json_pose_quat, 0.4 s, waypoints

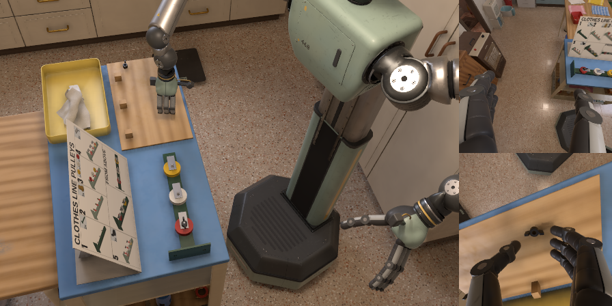R 384 -411 55, 1 0 -100, 58 82 0, 49, tips 0 -34 145, 23 33 146, 0 32 147, -23 33 147. L 393 474 468, 72 -15 -68, -27 -96 -8, 126, tips 0 76 145, 23 -74 147, 0 -74 147, -23 -74 147. Base. Camera 912 602 1431, -36 -43 -83, -82 56 7
{"right": {"position": [0.384, -0.411, 0.055], "rotation": [0.004, 0.302, 0.953, 0.001], "gripper": 0.049, "thumb": [0.000, -0.034, 0.145], "index": [0.023, 0.033, 0.146], "middle": [0.000, 0.032, 0.147], "ring": [-0.023, 0.033, 0.147]}, "left": {"position": [0.393, 0.474, 0.468], "rotation": [0.020, 0.906, -0.140, 0.399], "gripper": 0.126, "thumb": [0.000, 0.076, 0.145], "index": [0.023, -0.074, 0.147], "middle": [0.000, -0.074, 0.147], "ring": [-0.023, -0.074, 0.147]}, "base": [0.000, 0.000, 0.000]}

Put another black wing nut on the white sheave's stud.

{"right": {"position": [0.377, -0.408, 0.031], "rotation": [0.006, 0.298, 0.955, -0.002], "gripper": 0.041, "thumb": [0.000, -0.029, 0.145], "index": [0.023, 0.028, 0.146], "middle": [0.000, 0.026, 0.147], "ring": [-0.023, 0.028, 0.147]}, "left": {"position": [0.393, 0.473, 0.467]}}
